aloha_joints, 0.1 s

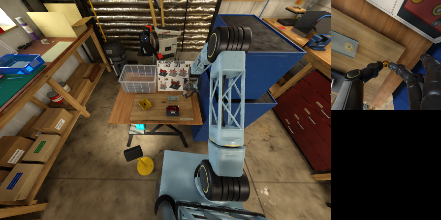R joints -5 48 1 95 -1 37 66, 769 65 56, 0 0 -100, 50 -86 0, 11, tips 0 -19 175, 30 98 174, 0 16 177, -30 103 173. Torso joints 479. Camera 12 211 870, 57 6 -82, 11 -99 0
[-0.083, 0.833, 0.012, 1.659, -0.014, 0.651, 1.147, 0.07, 0.000, -0.019, 0.175, 0.030, 0.098, 0.174, 0.000, 0.016, 0.177, -0.030, 0.103, 0.173, 0.479]

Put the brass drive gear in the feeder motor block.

[-0.082, 0.821, 0.011, 1.658, -0.013, 0.666, 1.144, 0.00, 0.000, -0.002, 0.168, 0.030, 0.095, 0.176, 0.000, -0.009, 0.165, -0.030, 0.101, 0.174, 0.479]
